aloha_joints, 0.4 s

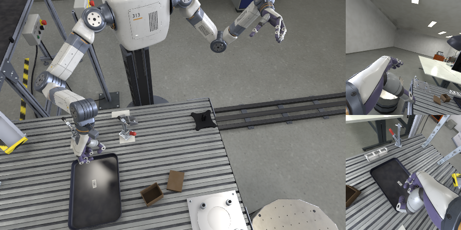R joints 36 56 -23 100 40 -101 103, 563 -441 205, 22 31 -93, 17 -95 -27, 14, tips 17 26 106, 18 65 107, 6 43 74, -10 41 65, -22 39 59. L joints 27 33 39 113 78 -88 29, 502 387 450, 41 -78 -47, -89 -23 -39, 96, tips 15 12 123, 21 -106 124, 4 -106 125, -13 -107 122, -28 -104 102. Torso joints 760. Base. Camera 990 -350 1001, -48 29 -83, 49 87 2
[0.474, 0.568, 0.686, 1.969, 1.363, -1.538, 0.500, 1.00, 0.015, 0.012, 0.123, 0.021, -0.106, 0.124, 0.004, -0.106, 0.125, -0.013, -0.107, 0.122, -0.028, -0.104, 0.102, 0.630, 0.975, -0.403, 1.743, 0.701, -1.765, 1.792, 0.14, 0.017, 0.026, 0.106, 0.018, 0.065, 0.107, 0.006, 0.043, 0.074, -0.010, 0.041, 0.065, -0.022, 0.039, 0.059, 0.760, 0.000, 0.000, 0.000]

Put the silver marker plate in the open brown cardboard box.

[0.473, 0.568, 0.686, 1.968, 1.363, -1.537, 0.499, 1.00, 0.015, 0.012, 0.123, 0.021, -0.106, 0.124, 0.004, -0.106, 0.125, -0.013, -0.107, 0.122, -0.028, -0.104, 0.102, 0.667, 0.867, -0.596, 1.482, 0.458, -1.789, 1.867, 0.15, 0.017, 0.026, 0.107, 0.017, 0.068, 0.108, 0.006, 0.043, 0.075, -0.010, 0.040, 0.066, -0.021, 0.039, 0.059, 0.760, 0.000, 0.000, 0.000]
